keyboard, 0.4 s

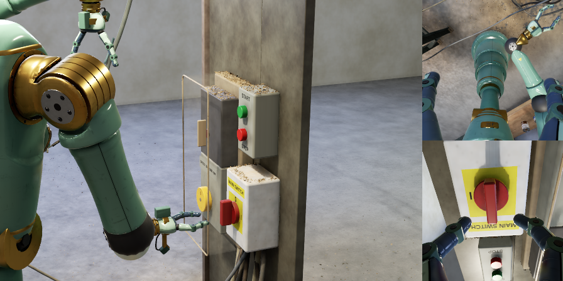R -23 619 1379, 93 0 38, -38 0 93, 35, tips 0 -23 96, 0 23 97. L -236 280 1400, 0 100 0, 92 0 -39, 83, tips 0 50 96, 0 -49 97. Camera 1549, 0 31 95, 100 0 0

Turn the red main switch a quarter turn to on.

R> d41 r2 w13
